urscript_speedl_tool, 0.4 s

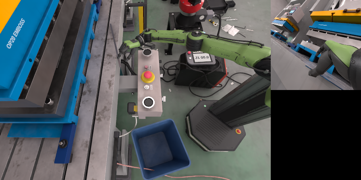R -121 654 529, -62 57 -55, -47 -82 -32, 43, tips 15 5 125, 15 82 125, 6 43 74, -9 40 66. Camera 1654, -6 90 43, 100 7 0

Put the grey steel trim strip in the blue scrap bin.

speedl(in_tool([-0.022, -0.040, 0.065, -0.37, -0.13, 0.25]), a=5)
rq_move(194)
set_thumb([0.000, 0.034, 0.001])
set_index([0.000, -0.018, 0.001])
set_middle([0.000, 0.000, 0.000])
set_ring([0.000, 0.000, 0.000])
